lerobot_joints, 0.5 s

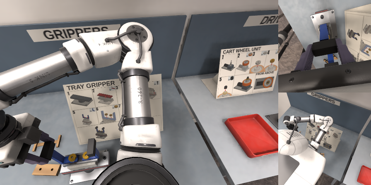R joints 8 112 -75 131 -58 95 30, 393 261 234, 2 -18 -98, 100 9 0, 49. Torso joints 685. Base. Camera 249 -5 626, 67 -5 -74, -7 -100 0
{"j1.pos": 8.0, "j2.pos": 112.5, "j3.pos": -74.6, "j4.pos": 130.9, "j5.pos": -58.1, "j6.pos": 95.2, "j7.pos": 29.7, "grip.pos": 45, "t1.pos": 685.0, "forward.pos": 0.0, "left.pos": 0.0, "turn_left.pos": 0.0}

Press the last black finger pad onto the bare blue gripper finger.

{"j1.pos": 7.8, "j2.pos": 112.0, "j3.pos": -75.9, "j4.pos": 131.6, "j5.pos": -59.3, "j6.pos": 94.2, "j7.pos": 30.1, "grip.pos": 36, "t1.pos": 685.0, "forward.pos": -0.2, "left.pos": -0.3, "turn_left.pos": 0.0}
